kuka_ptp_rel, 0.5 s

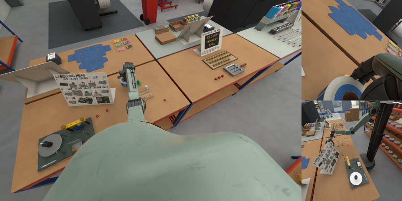R joints 14 41 57 15 -64 -26, 818 -111 104, 0 0 -100, 99 16 0, 104, tips 20 -7 149, 31 116 150, 8 117 150, -13 52 67. Torso joints 755. Base. Head -26 59. Camera 92 -30 859, 45 -23 -86, -45 -89 0

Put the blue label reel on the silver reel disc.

PTP_REL {A1 -1.31, A2 -6.20, A3 25.67, A4 -1.42, A5 -18.77, A6 5.28}
GRIP(89.1)
